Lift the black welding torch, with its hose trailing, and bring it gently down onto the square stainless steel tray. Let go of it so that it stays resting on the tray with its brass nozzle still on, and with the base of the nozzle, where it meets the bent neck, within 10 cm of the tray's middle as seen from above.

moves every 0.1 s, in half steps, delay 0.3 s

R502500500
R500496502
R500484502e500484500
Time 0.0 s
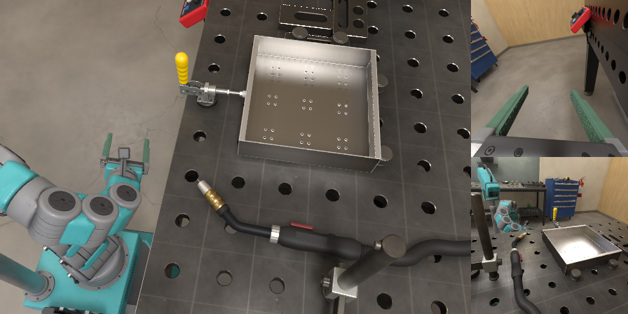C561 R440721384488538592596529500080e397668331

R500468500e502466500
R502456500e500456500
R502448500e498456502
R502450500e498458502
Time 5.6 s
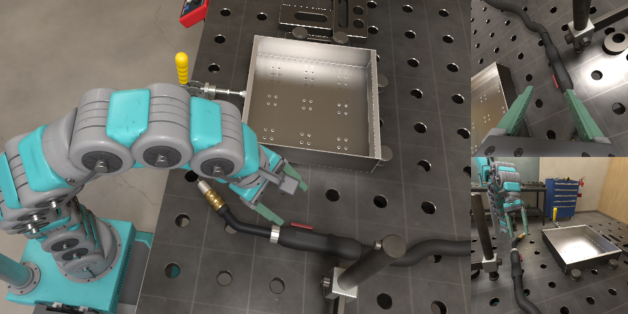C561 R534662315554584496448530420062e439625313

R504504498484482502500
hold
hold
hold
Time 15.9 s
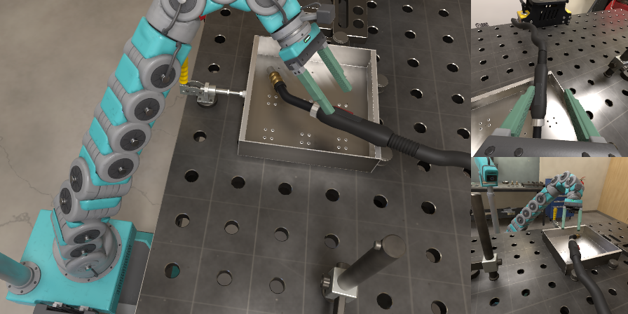C561 R557651365563562453440501420056e468641377

done
